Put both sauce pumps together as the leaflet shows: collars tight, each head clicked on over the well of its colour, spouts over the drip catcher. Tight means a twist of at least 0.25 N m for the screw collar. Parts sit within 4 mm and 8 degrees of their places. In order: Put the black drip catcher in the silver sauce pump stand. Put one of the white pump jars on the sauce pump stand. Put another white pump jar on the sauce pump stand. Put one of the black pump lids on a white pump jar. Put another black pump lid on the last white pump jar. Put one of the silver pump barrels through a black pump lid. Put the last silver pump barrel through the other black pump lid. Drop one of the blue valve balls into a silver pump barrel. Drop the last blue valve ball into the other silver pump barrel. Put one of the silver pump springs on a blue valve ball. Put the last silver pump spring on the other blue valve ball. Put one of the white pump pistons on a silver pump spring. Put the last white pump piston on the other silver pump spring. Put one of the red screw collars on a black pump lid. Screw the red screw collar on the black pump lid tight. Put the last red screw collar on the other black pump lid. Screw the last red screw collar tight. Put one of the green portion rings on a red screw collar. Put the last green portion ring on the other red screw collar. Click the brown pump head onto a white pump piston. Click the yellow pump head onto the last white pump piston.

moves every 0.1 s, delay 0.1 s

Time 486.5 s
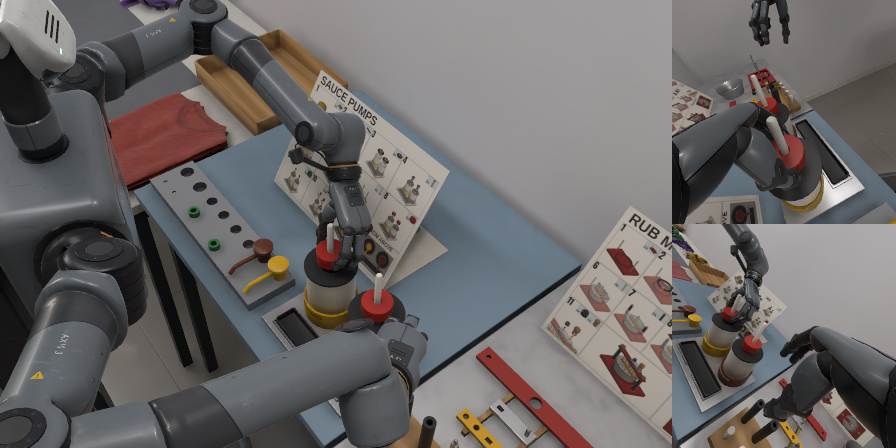C547 R523702373502596528541474587072t516502623i528591625m506591624r487540566e437634308 L503726447466592482448498586048t517488624i526423625m506423624r486457556e442661534

L501501500501514500500
L501501500501514501500
L500502500500513501500
L500502500500513500500
L501501500501514500500
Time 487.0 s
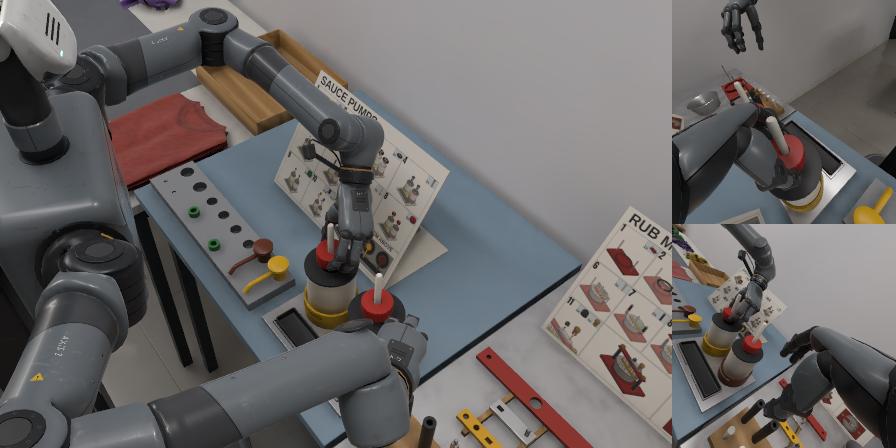C547 R523702373502596528541474587072t516502623i528591625m506591624r487540566e437635308 L503726447463592491473498596048t517487624i526423625m506423624r486457556e448665528

L501501500501514500500
L501501500500514500500
L501502500500514501500
L501502500501514501500e511500484
L501501500501513500500
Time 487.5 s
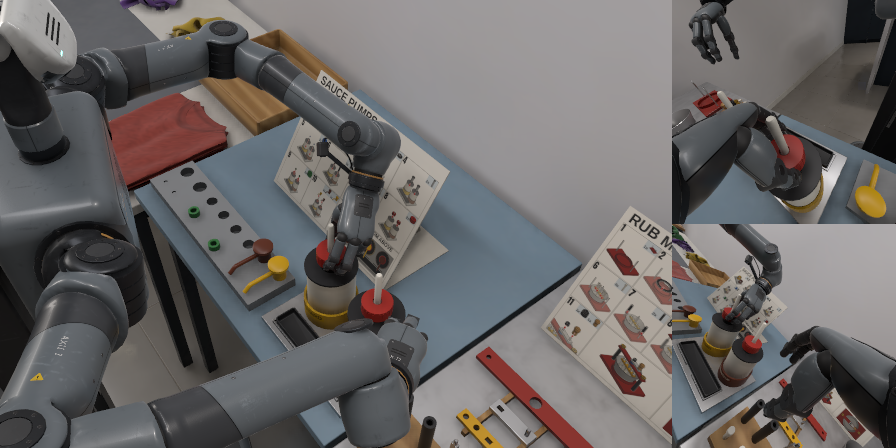C547 R523702373502596528541474587072t516502623i528591625m506591624r487540566e437635308 L504726447462592500496498600048t517488624i526423625m506423624r486457556e452667522

L501501500501510500500
L501501501501508500500
L501501501
hold
L501501501500500500500
